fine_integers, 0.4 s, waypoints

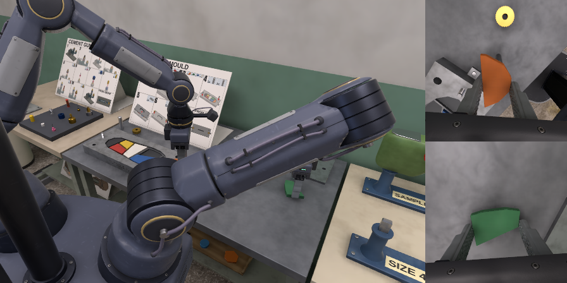R 449 -452 820, 0 0 -100, 100 10 0, 66. L 367 -121 907, 0 0 -100, -96 -27 0, 40. Base. Camera -252 -375 1391, 82 22 -53, 27 -96 1
44926,-45231,81993,-21076,-23244,-11,6576,36744,-12076,90675,25059,-18925,3,3952,0,0,0

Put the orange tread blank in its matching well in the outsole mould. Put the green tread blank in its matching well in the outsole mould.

44928,-45241,81981,-21071,-23241,-1,5600,40147,-4072,90382,28716,-12674,-49,45,-7,-11,1
